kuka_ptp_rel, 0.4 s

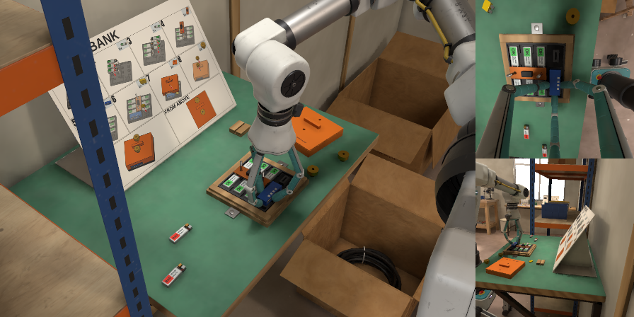R joints 123 54 -119 124 -84 75 101, 413 -173 882, 6 -1 -100, -83 56 -5, 25, tips 0 -19 199, 17 10 198, -16 9 199. Torso joints 272. Camera 94 429 1582, 40 -63 -66, -85 -53 -1

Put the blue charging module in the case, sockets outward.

PTP_REL {A1 0.25, A2 0.18, A3 0.18, A4 0.11, A5 0.28, A6 0.30, A7 -0.10}
GRIP(40.1)
SET_thumb({thumb_x 0.0, thumb_y -6.0, thumb_z -0.2})
SET_index({index_x 6.4, index_y 4.5, index_z 1.5})
SET_middle({middle_x -2.8, middle_y 2.5, middle_z -0.1})
